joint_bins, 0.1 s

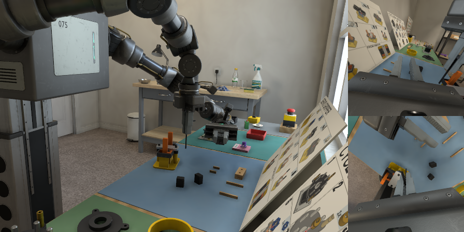R joints 107 -18 -117 82 -60 21 -39, 466 98 131, 0 0 -100, 77 -64 0, 4. L joints 54 39 -82 77 -4 48 -125, 575 104 112, 9 -100 0, -100 -9 0, 21. Torso joints 736. Base. Camera 654 -676 361, -28 93 -23, 95 30 4

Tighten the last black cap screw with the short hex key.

128 128 127 127 128 128 127 0 128 128 128 128 128 128 128 48 128 128 128 128
